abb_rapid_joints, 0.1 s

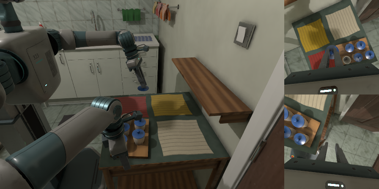R joints 83 71 -92 129 -103 80 -131, 484 -359 909, 14 2 -99, 17 -98 0, 32. L joints 84 27 -78 117 71 -96 72, 587 52 1004, 31 -8 -95, -25 -97 0, 17. Torso joints 706. Base. Camera 525 -715 1437, 6 84 -54, 100 -8 -2
T_ROB_R: MoveAbsJ [83.2,70.7,-91.7,129.0,-103.3,79.7,-130.5], vmax, fine, tool0;
T_ROB_R: g_MoveTo 31.8;
T_ROB_L: MoveAbsJ [84.1,26.7,-77.8,116.5,71.4,-95.6,72.0], vmax, fine, tool0;
T_ROB_L: g_MoveTo 16.8;
Set_torso [706.0];
Set_base [0.0,0.0,0.0];

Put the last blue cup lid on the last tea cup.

T_ROB_L: MoveAbsJ [81.4,22.4,-80.1,121.5,68.1,-96.5,78.4], vmax, fine, tool0;
T_ROB_L: g_MoveTo 13.1;
